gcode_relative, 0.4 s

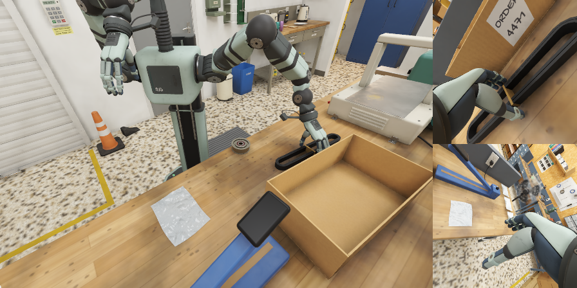R 464 45 335, 0 0 -100, 100 0 0, 81, tips 13 -10 103, 18 89 104, 3 90 105, -11 90 102. L 309 608 17, 0 0 -100, -79 -61 0, 70, tips 12 2 105, 17 -80 106, 3 -81 105, -11 -81 102. Camera 933 357 522, -77 -14 -62, -14 99 -5

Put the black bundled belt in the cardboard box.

T1 G91 G1 X-0.2 Y-0.4 Z0.1
T2 G91 G1 X0.0 Y-0.2 Z-0.7 A0.0 B0.0 C0.0 S66.4
T2 M100 (thumb) -0.1 -2.3 0.2
T2 M100 (index) 0.1 2.7 0.0
T2 M100 (middle) 0.0 3.7 -0.1
T2 M100 (ring) 0.2 4.0 -0.4
